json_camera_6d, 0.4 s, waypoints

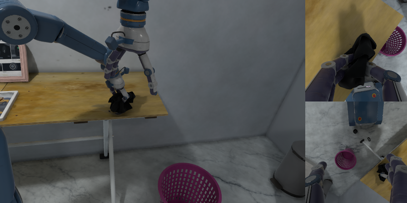R -61 -57 553, -10 84 53, -85 -35 40, 126, tips 0 -75 146, 12 74 147, -12 74 147. L -143 -14 937, 15 68 72, 72 42 -54, 3, tips 0 15 142, 12 -6 146, -12 -4 142. Camera 1316, 10 -84 -53
{"right": {"position": [-0.061, -0.057, 0.553], "rotation": [-0.520, 0.408, -0.750, -0.849, -0.346, 0.400], "gripper": 0.126, "thumb": [0.000, -0.075, 0.146], "index": [0.012, 0.074, 0.147], "middle": [-0.012, 0.074, 0.147]}, "left": {"position": [-0.143, -0.014, 0.937], "rotation": [0.674, -0.602, 0.428, 0.724, 0.424, -0.544], "gripper": 0.003, "thumb": [0.000, 0.015, 0.142], "index": [0.012, -0.006, 0.146], "middle": [-0.012, -0.004, 0.142]}}

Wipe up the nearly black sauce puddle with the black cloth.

{"right": {"position": [-0.061, -0.057, 0.553], "rotation": [-0.520, 0.409, -0.750, -0.849, -0.346, 0.399], "gripper": 0.126, "thumb": [0.000, -0.075, 0.146], "index": [0.012, 0.074, 0.147], "middle": [-0.012, 0.074, 0.147]}, "left": {"position": [-0.139, -0.005, 0.937], "rotation": [0.679, -0.615, 0.401, 0.714, 0.424, -0.557], "gripper": 0.000, "thumb": [0.000, -0.012, 0.127], "index": [0.012, 0.020, 0.131], "middle": [-0.012, 0.011, 0.134]}}
